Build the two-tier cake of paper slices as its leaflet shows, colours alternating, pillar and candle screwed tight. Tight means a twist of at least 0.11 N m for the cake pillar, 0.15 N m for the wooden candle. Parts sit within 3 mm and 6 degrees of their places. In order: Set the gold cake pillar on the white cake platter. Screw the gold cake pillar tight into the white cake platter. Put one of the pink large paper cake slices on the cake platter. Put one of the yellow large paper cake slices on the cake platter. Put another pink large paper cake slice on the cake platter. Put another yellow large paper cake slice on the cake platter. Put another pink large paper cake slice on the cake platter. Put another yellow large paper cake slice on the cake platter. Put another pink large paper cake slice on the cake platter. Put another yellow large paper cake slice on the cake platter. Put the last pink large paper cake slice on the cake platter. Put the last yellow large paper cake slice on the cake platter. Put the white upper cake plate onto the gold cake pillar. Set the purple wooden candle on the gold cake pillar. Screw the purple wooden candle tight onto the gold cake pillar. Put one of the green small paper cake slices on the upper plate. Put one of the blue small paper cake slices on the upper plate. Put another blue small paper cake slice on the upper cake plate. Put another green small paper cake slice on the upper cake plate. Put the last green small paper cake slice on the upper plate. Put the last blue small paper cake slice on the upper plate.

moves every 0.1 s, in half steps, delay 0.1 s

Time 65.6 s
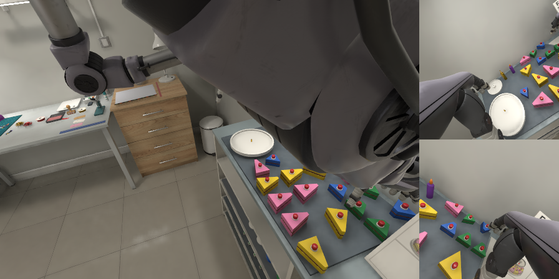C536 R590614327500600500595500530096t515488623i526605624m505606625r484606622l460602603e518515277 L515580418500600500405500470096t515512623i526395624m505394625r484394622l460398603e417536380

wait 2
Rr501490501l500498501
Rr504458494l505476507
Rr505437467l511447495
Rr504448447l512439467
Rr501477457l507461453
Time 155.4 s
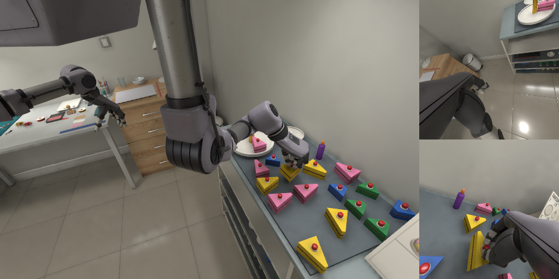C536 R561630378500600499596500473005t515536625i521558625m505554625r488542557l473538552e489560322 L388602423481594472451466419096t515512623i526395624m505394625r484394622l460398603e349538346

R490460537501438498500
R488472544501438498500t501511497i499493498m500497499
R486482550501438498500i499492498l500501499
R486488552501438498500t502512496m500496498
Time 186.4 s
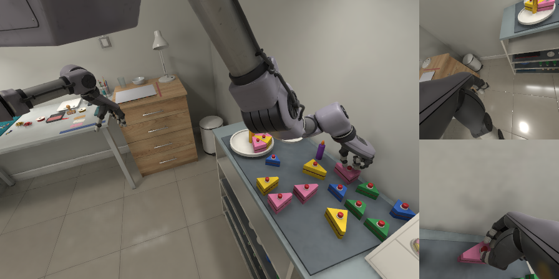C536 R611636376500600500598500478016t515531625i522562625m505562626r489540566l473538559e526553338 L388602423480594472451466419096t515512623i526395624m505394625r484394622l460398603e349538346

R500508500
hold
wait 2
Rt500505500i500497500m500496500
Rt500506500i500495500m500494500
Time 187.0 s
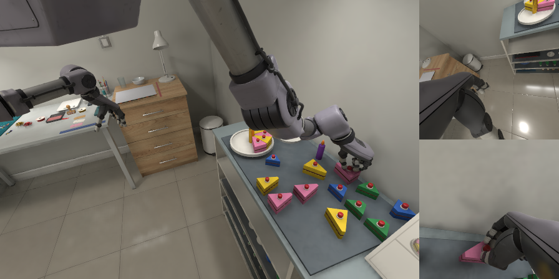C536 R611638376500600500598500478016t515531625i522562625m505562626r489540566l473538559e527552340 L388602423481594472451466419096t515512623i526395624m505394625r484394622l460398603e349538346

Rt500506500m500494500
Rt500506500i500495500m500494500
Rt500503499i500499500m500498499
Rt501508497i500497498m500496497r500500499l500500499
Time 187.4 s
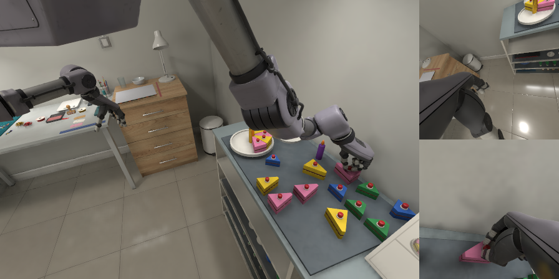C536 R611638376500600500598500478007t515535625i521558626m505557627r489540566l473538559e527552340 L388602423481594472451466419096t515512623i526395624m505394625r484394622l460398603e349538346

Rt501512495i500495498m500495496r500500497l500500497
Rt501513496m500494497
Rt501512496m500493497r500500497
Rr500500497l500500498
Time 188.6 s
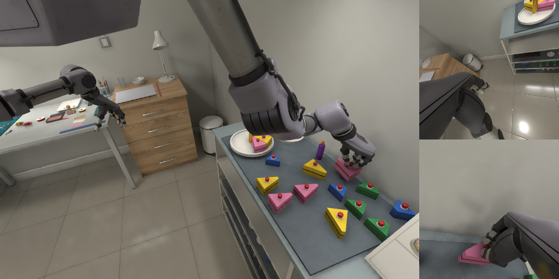C536 R611632376500600500598500481005t515537624i521558626m505557626r488541557l473539552e526553334 L388601423481594472451466419096t515512623i526395624m505394625r484394622l460398603e349538346

R477414525501448498500
R461426543501446498500
R445446557500444500500
R435466569500444500500
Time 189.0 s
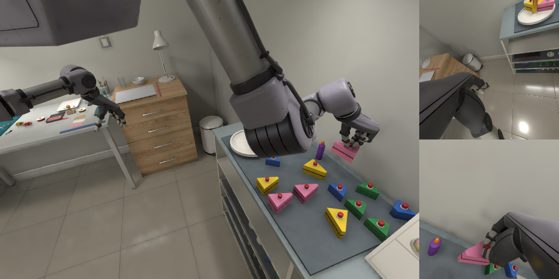C536 R606613382502600500598498518005t515537624i521558626m505557626r488542556l472540551e525552318 L388602423481594472451466419096t515512623i526395624m505394625r484394622l460398603e349538346

R430484574500444500500
R427496577500444500500
R429502578502444501500
R430502578502444499500
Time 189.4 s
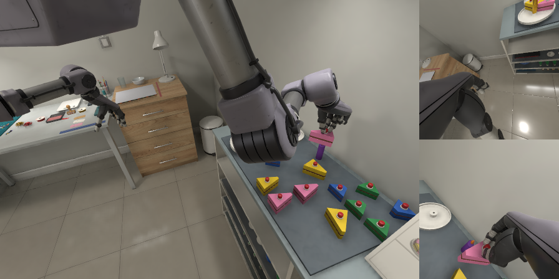C536 R590609397503600499582498557005t515537624i521558626m505557626r488542556l472540551e519555319 L388602423480594472451466419096t515512623i526395624m505394625r484394622l460398603e349538346

R430500578502444499500
R428500580502444501500
R430500578502446501500
R429502578502446501500
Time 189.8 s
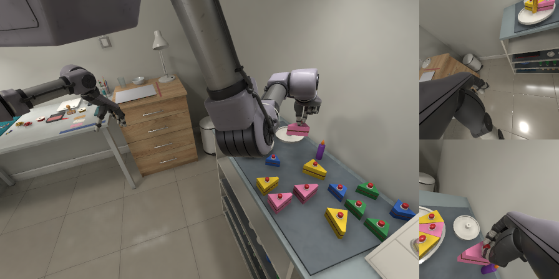C536 R575609414503600502552497586005t515537624i521558626m505557626r488542556l472540551e512558328 L388602423480594472451466419096t515512623i526395624m505394625r484394622l460398603e349538345

R429500578502446501500
R428500580502444501500
R431500576502446501500t500510497r500501499
R432502574502446501500
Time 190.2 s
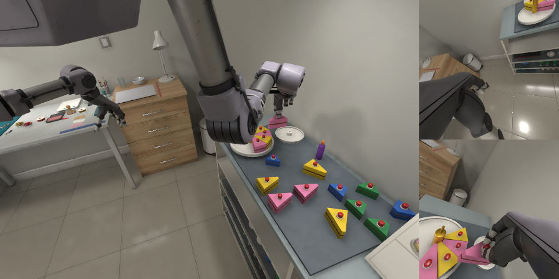C536 R559609431503600504512496599005t515537624i521558626m505557626r488542556l472540551e507559341 L388602423480594473451466419096t515512623i526395624m505394625r484394622l460398603e349538345

R432502574500444500500
R440512566500448500500
R454530552502456501500
R471540531501464502500
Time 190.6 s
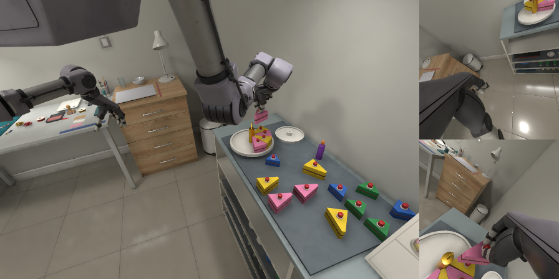C536 R544611447501600505472495596005t515537624i521558625m505557626r488543555l472540551e505556358 L388601423480594473451466419096t515512623i526395624m505394625r484394622l460398603e349538345

R486538515502474501500
R494530507500482500500
R498520499500490500500
R500512500500494500500
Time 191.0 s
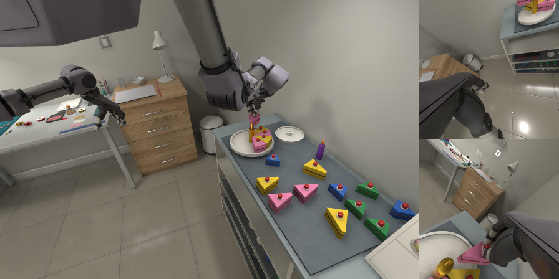C536 R540619451500600506452495587005t515537624i521558625m505557626r488543555l472540551e508552366 L388602423480594473451466419096t515512623i526395624m505394625r484394622l460398603e349538345

R501510498
R500506500500498500500
hold
hold
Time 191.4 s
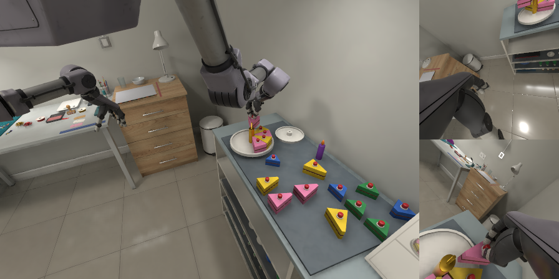C536 R540621451499600506449494586005t515537624i521558625m505557626r488543555l472540551e509551367 L388602423481594472451466419096t515512623i526395624m505394625r484394622l460398603e349538346

R499512496506500500500
R498526491513500499500
R497534487
R497532487
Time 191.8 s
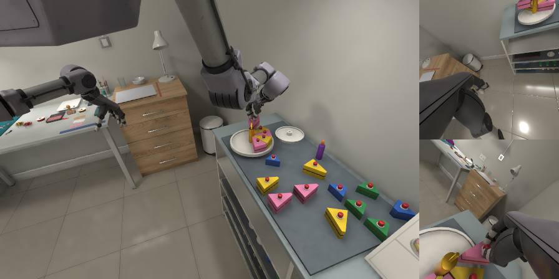C536 R540624451500599511449491585005t515537624i521558625m505557626r488543555l472540551e510552365 L388602423480594472451466419096t515512623i526395624m505394625r484394622l460398603e349538346

R499526489
R500520492
R501514496t502510497i500494497
R502512499
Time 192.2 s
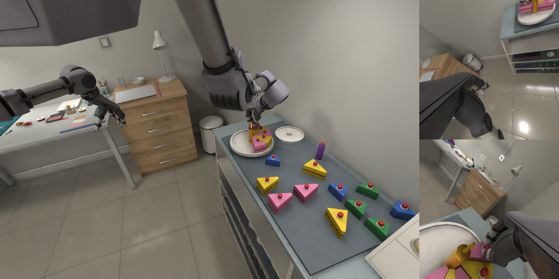C536 R539630448500599512449490585005t515537624i521558625m505557626r488543555l472540551e510552365 L388602423480594472451466419096t515512623i526395624m505394625r484394622l460398603e349538346

R502512499
R502510499
R502504501
R502502501
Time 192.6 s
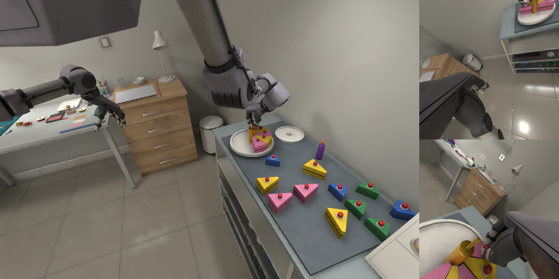C536 R540632448500599512449490585005t516537624i521558625m505556625r488543555l472540551e511551366 L388602423480594472451466419096t515512623i526395624m505394625r484394622l460398603e349538346

hold
hold
R502498501
R504496501500498500500
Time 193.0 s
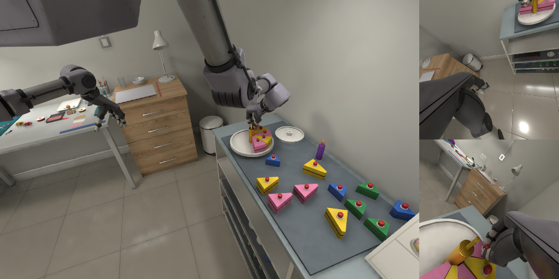C536 R540632448500599512449490585005t516537624i521558625m505556625r488543555l472540551e511551366 L388602423481594472451466419096t515512623i526395624m505394625r484394622l460398603e349538346

hold
hold
R500502500
hold
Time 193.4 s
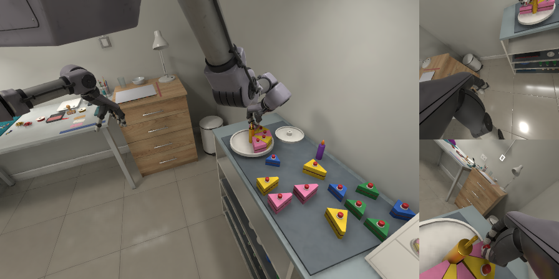C536 R540632448500599512448490585005t516537624i521558625m505556625r488543555l472540551e512551366 L388602423481594472451466419096t515512623i526395624m505394625r484394622l460398603e349538346

Rt500508498i500495499
hold
R500502500
Rm500495497
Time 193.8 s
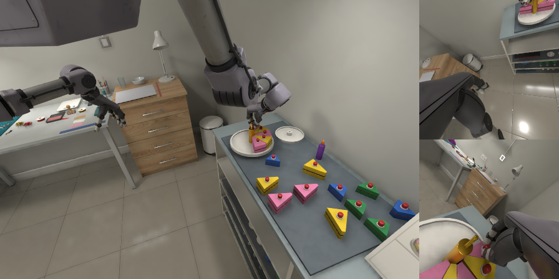C536 R540632448500599512448490585005t516537625i521558625m505556625r488543555l472540551e512551367 L388602423480594472451466419096t515512623i526395624m505394625r484394622l460398603e349538346

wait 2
Rt500505499i500497499m500497499
Rt500499500i500499500m500500501
Ri500501500m500501500
Rt500499500i500501500
Rt500499500i500501500m500501500
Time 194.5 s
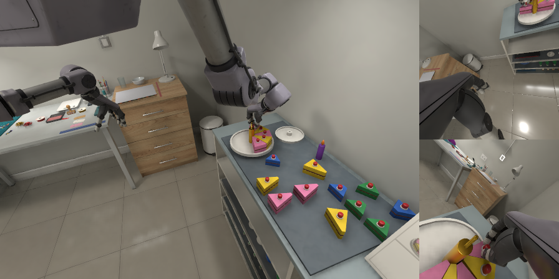C536 R540632448500599512448490585008t515535625i522559625m505557626r488543555l472540551e512551367 L388602423480594472451466419096t515512623i526395624m505394625r484394622l460398603e349538346

Rt500499500i500501500m500501500
Rt500495500i500504500m500504500
Rt500495500i500505500m500505500
Rt500495500i500503500m500503500
Rt500496500i500499500
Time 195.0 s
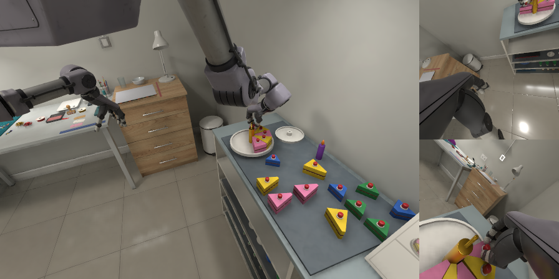C536 R540632448499599512448490585014t515533625i522563625m505561626r488543555l472540551e512551367 L388602423481594472451466419096t515512623i526395624m505394625r484394622l460398603e349538346

R500492500
R501476498
R510470486t500501500r500498504l500499503
R522476467t500502500r500497506l500499504
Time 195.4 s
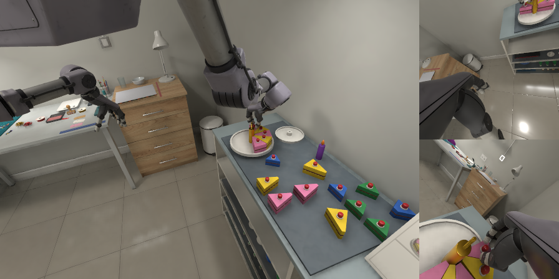C536 R540630448499599512448490585018t515529624i522562625m505562626r488543555l472540551e511552365 L388602423481594472451466419096t515512623i526395624m505394625r484394622l460398603e349538346

R536486446498498501500r500498508l500499504
R548494430496496501500l500499504
R557498420496496501500r500500504l500499504
R557502414496496501500r500500503
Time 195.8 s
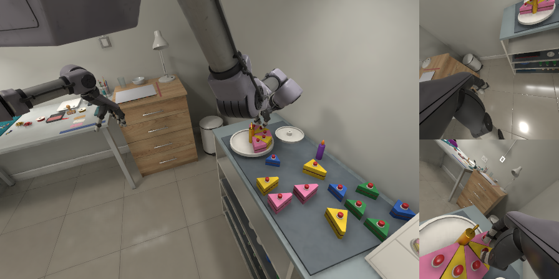C536 R548626437499599510447491584016t515531624i522562625m505562626r489540563l473539556e515554355 L388601423481594472451466419096t515512623i526395624m505394625r484394622l460398603e349538346

R558504412496496499500
R555504416496496499500
R556504418494496500500l500500501
R558502419494496500500
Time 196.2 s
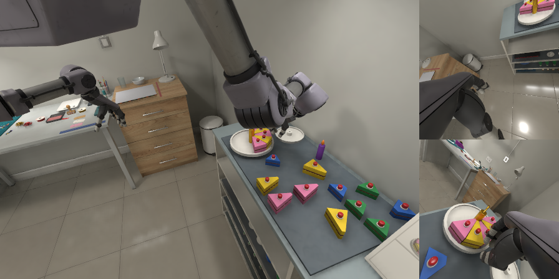C536 R561627418500600507444494583016t515531624i522562625m505562626r489540566l473538559e525553342 L388602423481594472451466419096t515512623i526395624m505394625r484394622l460398603e348538346

R558502419496496501500
R558502412496496501500
R556502418496496499500
R551500429496496499500
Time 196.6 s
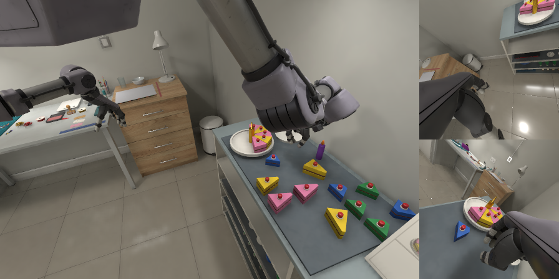C536 R574627399499600503442497581016t515531624i522562625m505562626r489540566l473538560e534548332 L388602423481594472451466419096t515512623i526395624m505394625r484394622l460398603e349538346

R542502439
R534504453496498499500
R522508467
R511510484
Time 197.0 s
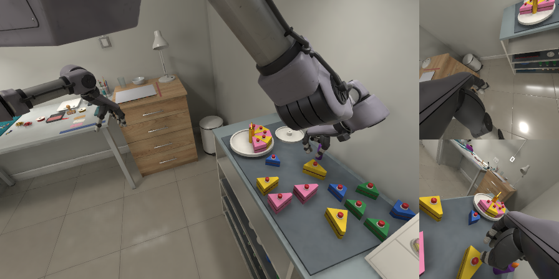C536 R583628386500600501440499580016t515531624i522562625m505562626r489540566l473538560e541544328 L388602423481594472451466419096t515512623i526395624m505394625r484394622l460398603e349538346

R504512495
R500510500
R500506500
hold
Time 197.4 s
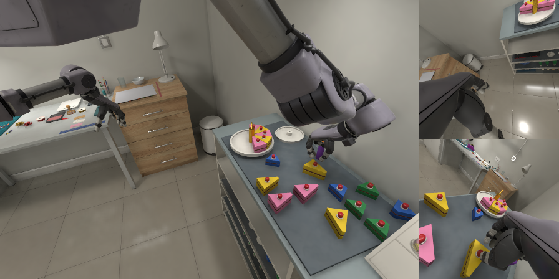C536 R585630384500600500440500580016t515531624i522562625m505562626r489540566l473538560e542543329 L388602423480594472451466419096t515512623i526395624m505394625r484394622l460398603e349538346

hold
hold
R500516500
R500530500
R499530502
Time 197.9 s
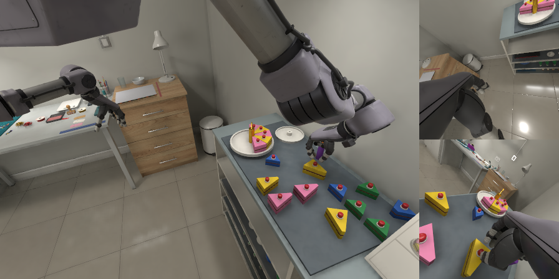C536 R585632383500600500440500580016t515531624i522562625m505562626r489540566l473538560e542543331 L388602423481594472451466419096t515512623i526395624m505394625r484394622l460398603e349538346

R500524500
R501516498
R500508500
hold
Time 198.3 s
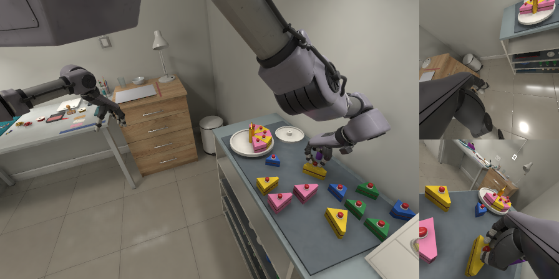C536 R585637383500600500440500580016t515531624i522562625m505562626r489540566l473538560e543543338 L388602423480594472451466419096t515512623i526395624m505394625r484394622l460398603e349538346

hold
hold
Rt500504500i500496500m500496500
Rt500505500i500495500m500494500
Rt500505500i499495500
